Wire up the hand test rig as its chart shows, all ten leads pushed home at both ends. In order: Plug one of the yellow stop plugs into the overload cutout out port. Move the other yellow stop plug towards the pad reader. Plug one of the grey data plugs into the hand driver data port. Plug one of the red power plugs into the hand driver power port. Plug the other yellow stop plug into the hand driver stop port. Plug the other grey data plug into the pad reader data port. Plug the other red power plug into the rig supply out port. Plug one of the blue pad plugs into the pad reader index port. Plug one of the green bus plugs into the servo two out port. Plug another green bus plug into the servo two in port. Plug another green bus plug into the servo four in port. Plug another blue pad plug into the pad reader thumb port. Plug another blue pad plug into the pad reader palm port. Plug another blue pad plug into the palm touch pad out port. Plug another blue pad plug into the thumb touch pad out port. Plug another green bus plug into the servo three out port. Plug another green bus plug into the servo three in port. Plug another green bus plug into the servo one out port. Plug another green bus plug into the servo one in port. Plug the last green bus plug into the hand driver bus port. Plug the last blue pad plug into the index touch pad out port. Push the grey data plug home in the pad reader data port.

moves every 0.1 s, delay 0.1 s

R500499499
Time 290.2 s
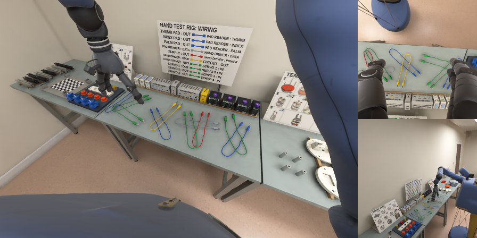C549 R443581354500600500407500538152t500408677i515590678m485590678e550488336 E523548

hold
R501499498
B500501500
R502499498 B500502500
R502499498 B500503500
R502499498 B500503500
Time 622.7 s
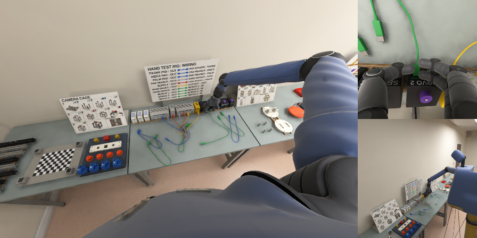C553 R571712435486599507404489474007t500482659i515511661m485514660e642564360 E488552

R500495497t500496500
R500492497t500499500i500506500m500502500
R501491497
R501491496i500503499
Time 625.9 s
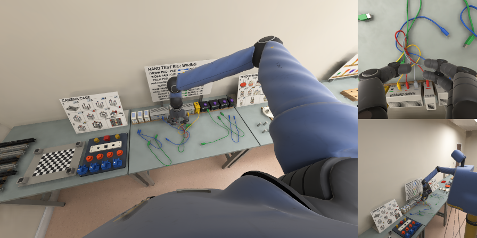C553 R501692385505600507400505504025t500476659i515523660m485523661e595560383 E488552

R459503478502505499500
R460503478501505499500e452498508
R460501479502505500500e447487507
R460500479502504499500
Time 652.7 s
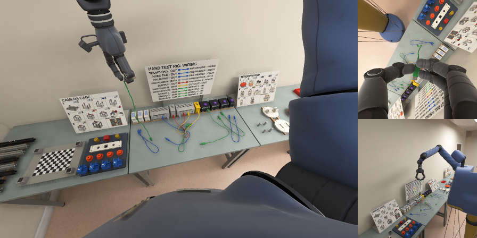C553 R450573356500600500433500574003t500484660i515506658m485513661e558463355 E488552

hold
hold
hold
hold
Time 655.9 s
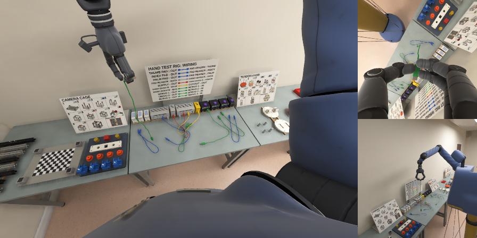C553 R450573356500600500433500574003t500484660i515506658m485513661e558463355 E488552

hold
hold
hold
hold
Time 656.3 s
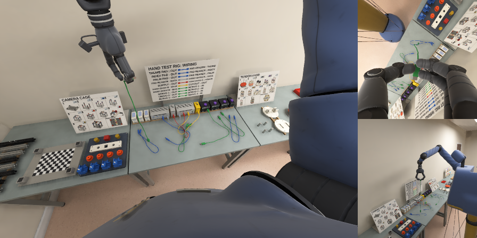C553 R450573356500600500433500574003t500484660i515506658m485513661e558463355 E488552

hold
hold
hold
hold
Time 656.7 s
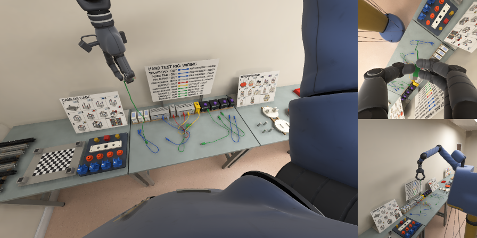C553 R450573356500600500433500574003t500484660i515506658m485513661e558463355 E488552

hold
hold
hold
hold
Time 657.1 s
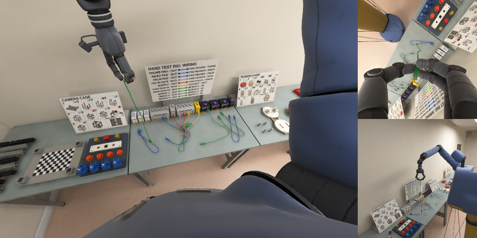C553 R450573356500600500433500574003t500484660i515506658m485513661e558463355 E488552

hold
hold
hold
hold
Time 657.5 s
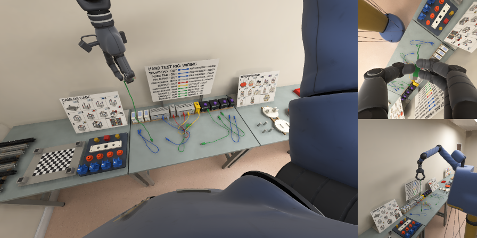C553 R450573356500600500433500574003t500484660i515506658m485513661e558463355 E488552

hold
hold
hold
hold
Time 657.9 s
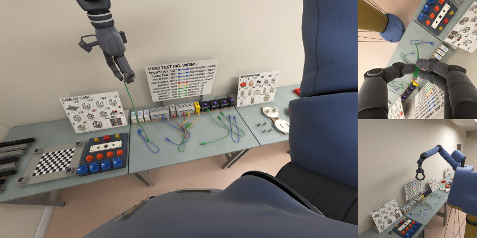C553 R450573356500600500433500574003t500484660i515506658m485513661e558463355 E488552

hold
hold
hold
R502495499
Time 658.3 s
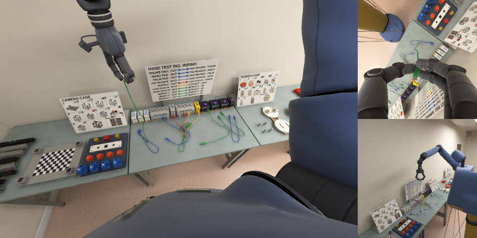C553 R450573356500600500433500574003t500484660i515506658m485513661e558463355 E488552

R505490501500499500500e506494496
R507488501500497500500
R509489502500496500500
R513490503500496500500
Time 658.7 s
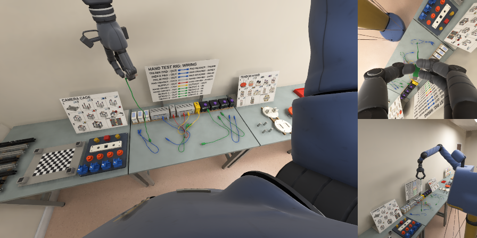C553 R453570357500600500431500572003t500484660i515506658m485513661e561461354 E488552

R515490505500495500500
R518491506500494499500
R520491507500494499500e519495494
R523491509500493499500
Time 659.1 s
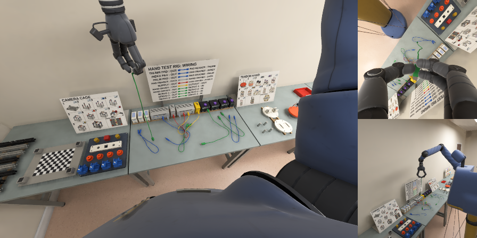C553 R461566360500600500425500566003t500484660i515506658m485513661e568460352 E488552

R527490510500491500500
R531493511500490500500e530494489
R536495512500490499500e529485479
R536495511500489499500e529488481
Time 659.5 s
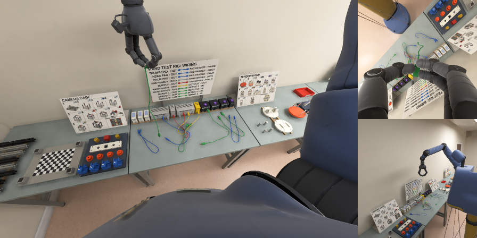C553 R474563366500600499416500555003t500484660i515506658m485513661e580457348 E488552

R537495512501488500500
R537497514501488500500e532501491
R538498515500488499500
R538499513500488499500
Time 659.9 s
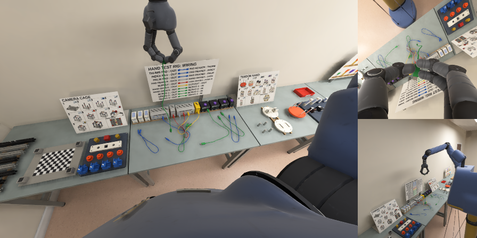C553 R491562373500600500408500539003t500484660i515506658m485513661e594455341 E488552

R538499512500488499500e530503490
R539500513501488499500
R538500513501488499500e528505490
R538501514500488499500
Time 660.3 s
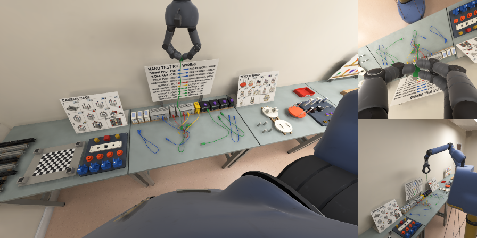C553 R508563379500600500402500521003t500484660i515506658m485513661e607456337 E488552

R538503514500488499500e525506491
R536504513501489499500
R533504511501490499500
R530505510500491499500e519507494
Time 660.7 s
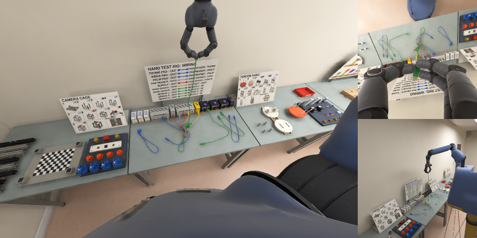C553 R525564386500600500400500503003t500484660i515506658m485513661e619459332 E488552

R527505510500491499500
R524505509501492499500
R521506507501493499500
R519508506500494499500e516514502
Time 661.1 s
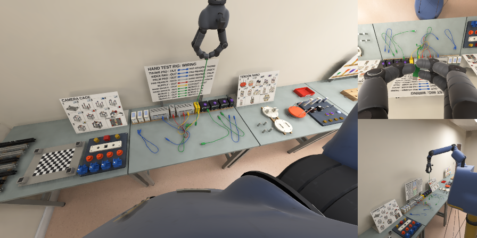C553 R537568391500600500400500490003t500484660i515506658m485513661e626462330 E488552

R516508505500495500500
R513509505500496500500
R510509503501496499500
R507509502501497499500
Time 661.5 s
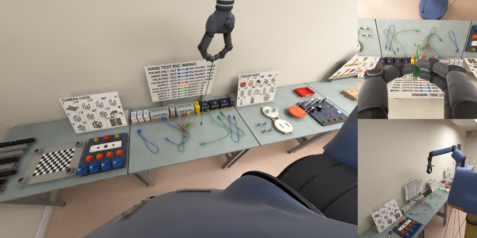C553 R544572394500600499402500482003t500484660i515506658m485513661e632466330 E488552

R505509501
R502515499500499500500
R500521498
R500523498e504511508
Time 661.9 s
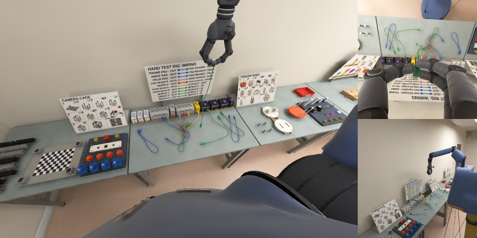C553 R547578395500600500402500480003t500484660i515506658m485513661e634470332 E488552

R501521497
R505515494
R509511491
R514509488
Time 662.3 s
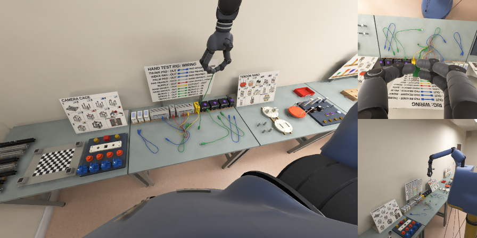C553 R549587393500600500402500480003t500484660i515506658m485513661e636474334 E488552

R517508485
R521508483e523512487
R523509481
R525510479
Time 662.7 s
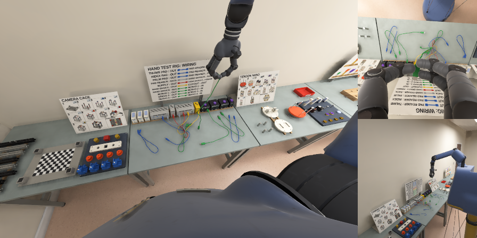C553 R557592387500600500402500480003t500484660i515506658m485513661e644478330 E488552

R526511479
R526514481e527519484
R524517483
R521520486
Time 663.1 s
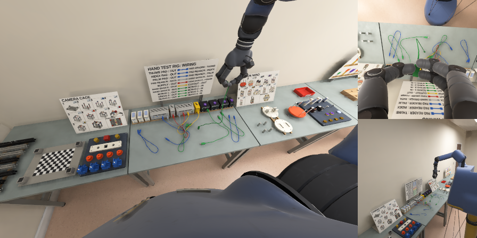C553 R570599379500600500402500480003t500484660i515506658m485513661e659488321 E488552

R518523488
R514523491
R510520492
R505512494
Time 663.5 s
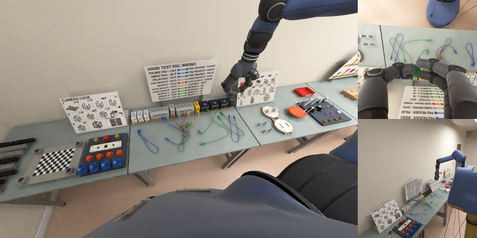C553 R577610375500600500402500480003t500484660i515506658m485513661e665497319 E488552

hold
hold
hold
hold
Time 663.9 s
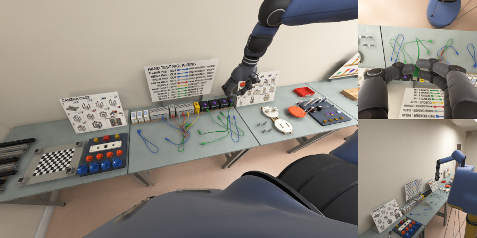C553 R577611375500600500402500480003t500484660i515506658m485513661e666498319 E488552

hold
hold
R499498500
R499498500
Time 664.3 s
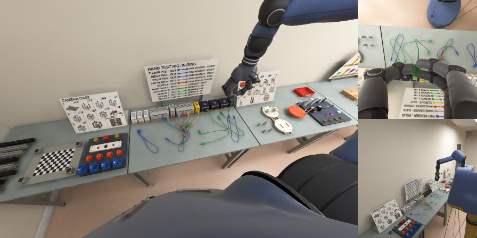C553 R578611375500600500402500480003t500484660i515506658m485513661e666498319 E488552

hold
hold
hold
hold
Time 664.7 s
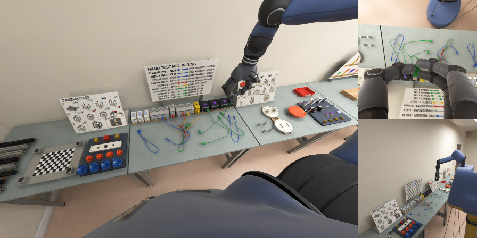C553 R578611375500600500402500480003t500484660i515506658m485513661e666497319 E488552

hold
hold
hold
hold
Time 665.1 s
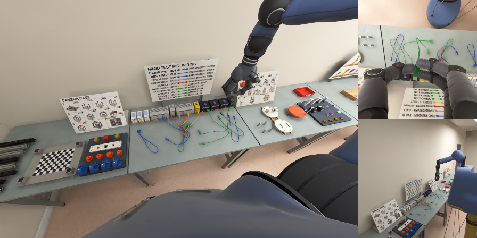C553 R578611375500600500402500480003t500484660i515506658m485513661e666497319 E488552

hold
hold
hold
hold
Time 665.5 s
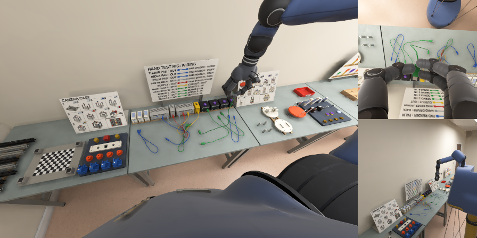C553 R578611375500600500402500480003t500484660i515506658m485513661e666497319 E488552

hold
hold
hold
hold
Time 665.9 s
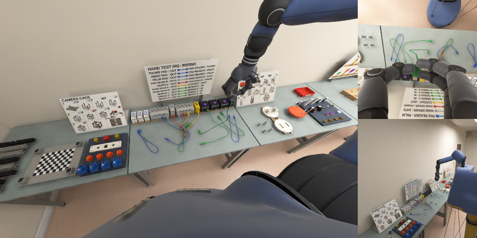C553 R578611375500600500402500480003t500484660i515506658m485513661e666497319 E488552

hold
hold
hold
R500502499
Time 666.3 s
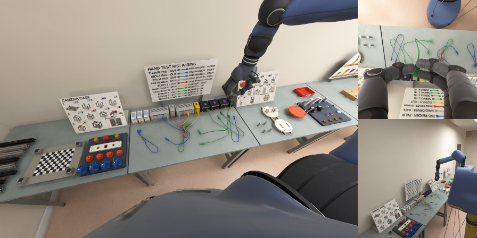C553 R578611375500600500402500480003t500484660i515506658m485513661e666497319 E488552

R501507499
R504514499500499500500
R506520500
R507526500501499500500e512532504
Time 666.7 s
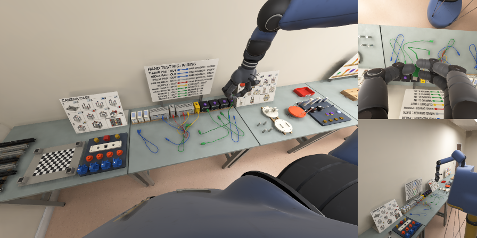C553 R579616375500600499402500479003t500484660i515506658m485513661e667500320 E488552

R508529501501498500500
R509530501
R508528500501498500500e510529500
R507528501e512534500
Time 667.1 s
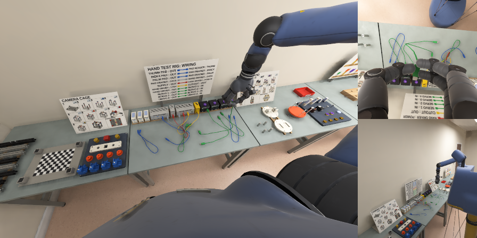C553 R583630376500600500403500477003t500484660i515506658m485513661e670511322 E488552

R508529502501499500500
R505529505
R500528507501499500500e500518508
R495526510e497520512
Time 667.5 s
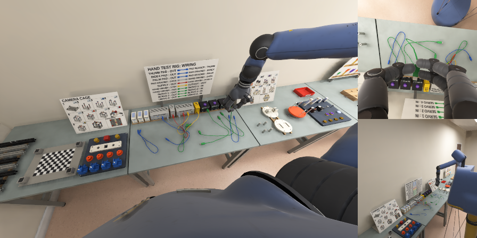C553 R586643379500600500403500475003t500484660i515506658m485513661e672521324 E488552

R493525513500499500500
R491526514
R490525514501499500500
R491525514e492518514
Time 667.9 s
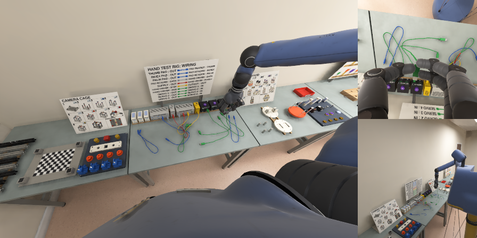C553 R583657386501600499404500473003t500484660i515506658m485513661e666527334 E488552

R492524515501499501500e496528511
R493525514501499501500e497531511
R493525515501499500500e495527512
R492525515501499500500e492526513
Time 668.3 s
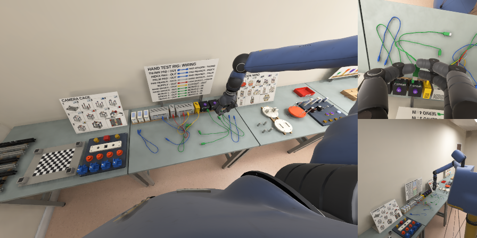C553 R580667392500600499404500472003t500484660i515506658m485513661e663536339 E488552

R491524515
R489522517501499500500
R488522517500499499500t500507496m500490495
R488521518
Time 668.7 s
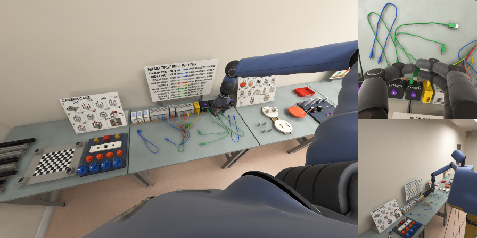C553 R576679400501600499404501471003t500484660i515506658m485513661e657543347 E488552

R488522519500499499500
R488522519500499498500
R487522519e475510521
R487522518500500499500
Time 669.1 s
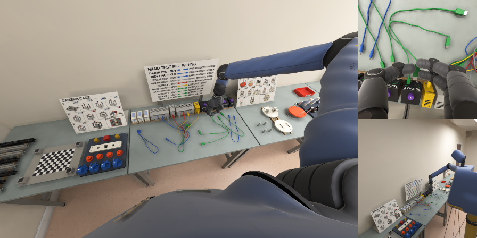C553 R571689408503600498405502470003t500484660i515506658m485513661e647548356 E488552

R488522517500499499500
R488523517501499499500
R489522518501500499500
R491522519500500499500
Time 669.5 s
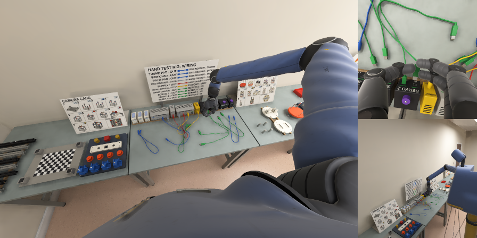C553 R566703418505600497405504469003t500484660i515506658m485513661e634556366 E488552

R493522519e476514514
R494518518
R495513515
R496507512
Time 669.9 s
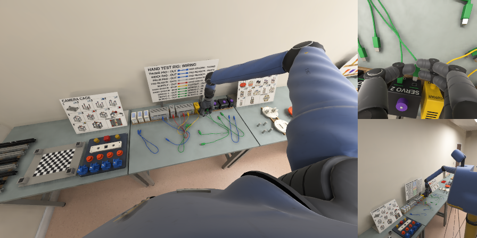C553 R564711425505600496405504469003t500484660i515506658m485513661e626560370 E488552

R497502508
R498499503
hold
hold
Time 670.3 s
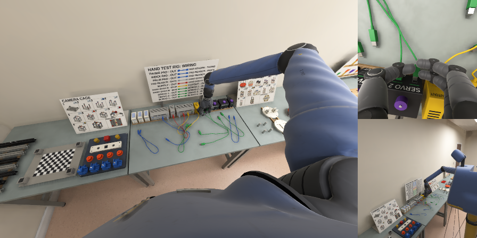C553 R563712428505600497405504469003t500484660i515506658m485513661e623562372 E488552

hold
hold
R499497499
R499495499
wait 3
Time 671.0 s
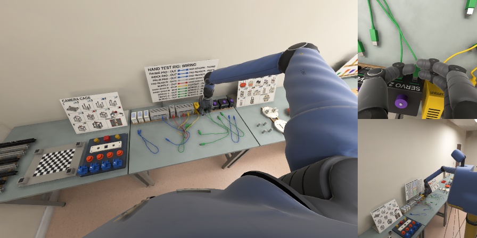C553 R563711428505600497405504469003t500484660i515506658m485513661e623561371 E488552

hold
hold
hold
R499499499
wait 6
R499498499
R499498500
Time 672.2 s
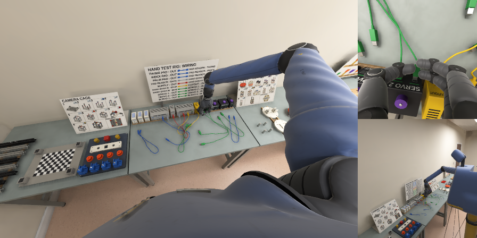C553 R562712428505600497405504469003t500484660i515506658m485513661e623561372 E488552

hold
R499498500
R499498500
R499498500
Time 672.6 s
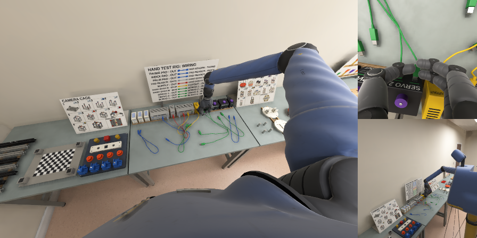C553 R562712429505600497405504469003t500484660i515506658m485513661e623561372 E488552

R499498501
hold
R499499500
R499499501
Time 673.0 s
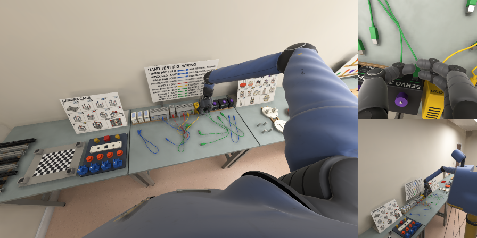C553 R562712430505600497405504469003t500484660i515506658m485513661e623562372 E488552

R498498502
R498498502
R499498499
hold
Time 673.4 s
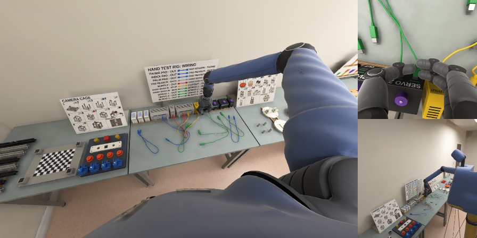C553 R562712431505600497405504469003t500484660i515506658m485513661e622562372 E488552

hold
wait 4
Rt500510493i500497498m500487492
Rt500513492i500495497m500485491
Rt500513491
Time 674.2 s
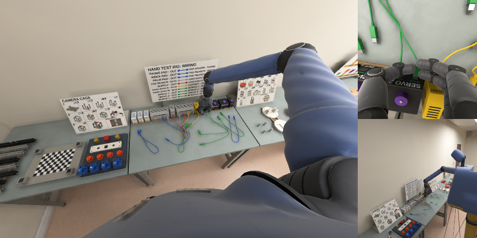C553 R562712430505600497405504469002t500484660i515504656m485513661e622562372 E488552

R499499500t500515491i500496498m500483490
Rm500482490
R499498501i500498500
R499498502
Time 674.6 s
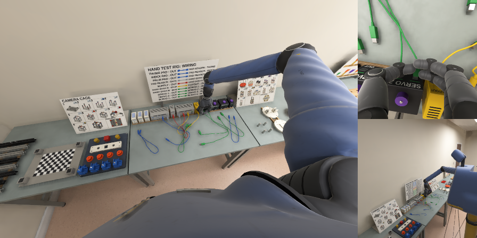C553 R562712431505600497405504469000t500485660i515500655m485514662e622562372 E488552

R498498503
R498499503
R498498503
R498498503
